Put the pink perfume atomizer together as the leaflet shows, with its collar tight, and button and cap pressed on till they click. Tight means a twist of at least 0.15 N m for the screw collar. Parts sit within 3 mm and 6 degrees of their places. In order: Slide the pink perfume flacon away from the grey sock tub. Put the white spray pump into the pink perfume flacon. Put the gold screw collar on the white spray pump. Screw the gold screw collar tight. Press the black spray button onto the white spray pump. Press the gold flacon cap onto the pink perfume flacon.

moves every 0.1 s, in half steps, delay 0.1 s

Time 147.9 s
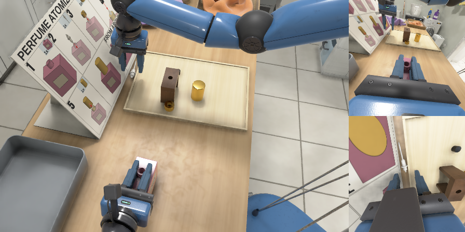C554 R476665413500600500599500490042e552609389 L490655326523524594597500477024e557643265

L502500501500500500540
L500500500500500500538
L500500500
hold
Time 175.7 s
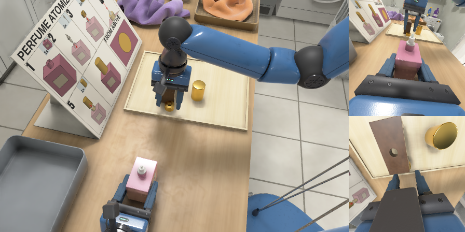C554 R504666380498600496599502484045e585618372 L489667322524524594597500476057e545613264

R503504506506504497500
hold
hold
R501502503
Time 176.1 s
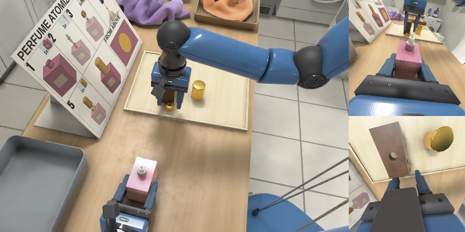C554 R505667381500600500598500482045e584618371 L489667322524524594597500476057e545613264

R500506504
R500512507
R500514507500498500497
R501516505
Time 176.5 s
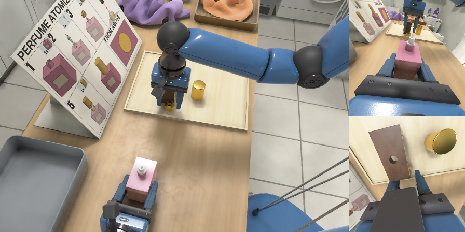C554 R505669383500600500598500483045e584618372 L489667322524524594597500476057e545613264

R500516504
R501516503
R501516503
R501514503
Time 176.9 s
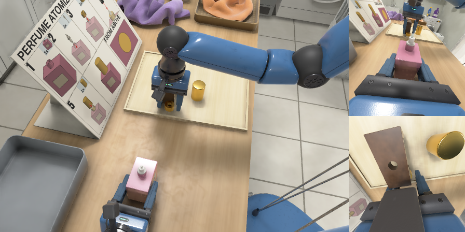C554 R505673384500600500599500483045e584618372 L489667322524524594597500476057e545613264

R500508500
R500504500
R500502500500500500497
hold
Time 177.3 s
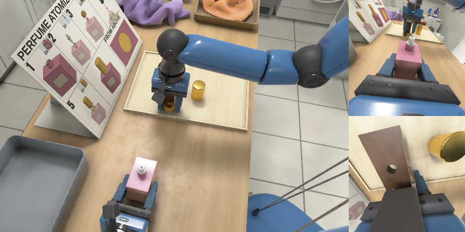C554 R505674384500600500599500483039e584618372 L489667322524524594597500476057e545613264

hold
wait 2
R500498500500500500496
hold
R500500500500500500496
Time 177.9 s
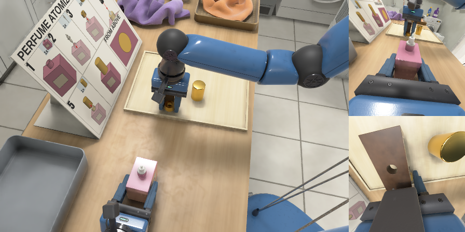C554 R505674384500600500599500483035e584618372 L489667322524524594597500476057e545613264

hold
R502498501500500500496
hold
R501500498500500500496
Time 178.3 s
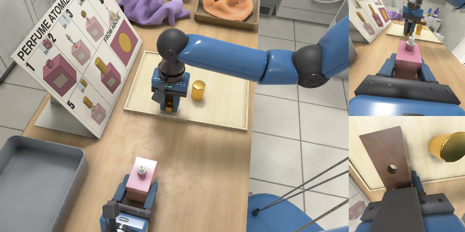C554 R505674384500600500599500483027e584618372 L489667322524524594597500476057e545613264

hold
R500500500500500500496
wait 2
R500480481500494500500
R495462465500486500500
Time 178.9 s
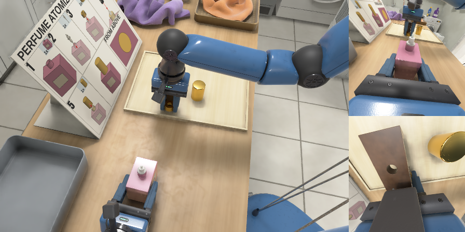C554 R505674383500600500599500484027e584618372 L489667322524524594597500476057e545613264

R495466465500482500500
R496476472500482500500
R494478475500482500500
R493480477498480499500
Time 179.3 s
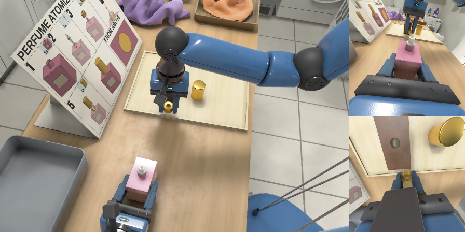C554 R504668377499600500600501495027e583617370 L489667322524524594597500476057e545613264

R491480476498480499500
R492480474500480500500
R493482473500478500500
R495484474500476500500
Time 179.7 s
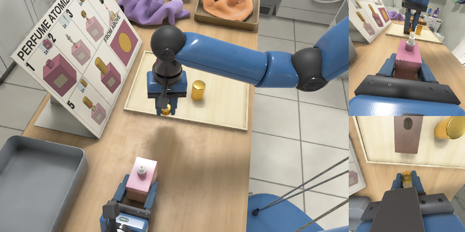C554 R502663371500600500599500511027e581616368 L489667322524524594597500476057e545613264

R495482474500474500500
R494480475500474500500
R494482475500474500500
R495484474500472500500
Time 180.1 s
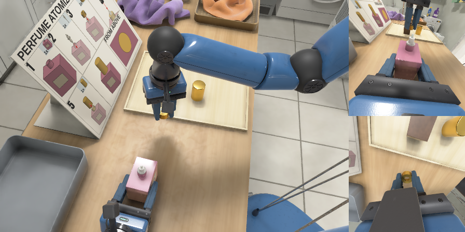C554 R501659365500600500595500530027e579615366 L489667322524524594597500476057e545613264

R496482475500470500500
R496482475500468500500
R496482475498468499500
R496484475498468499500
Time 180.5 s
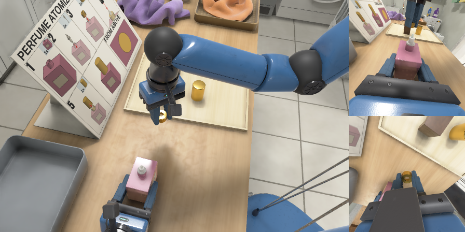C554 R499655359500600500584500554027e577614363 L489667322524524594597500476057e545613264

R493484477500468500500
R493484477500466500500
R494484478500464500500
R495488476500466500500
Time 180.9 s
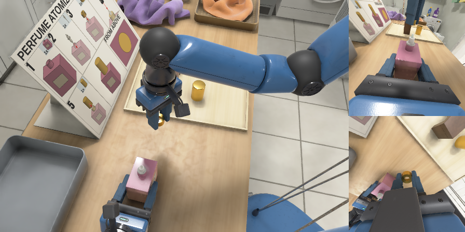C554 R498651353500600499568500574027e575612361 L489667322524524594597500476057e545613264

R494490475500466500500
R492490474500466500500
R492490474500466500500
R494490475500466500500
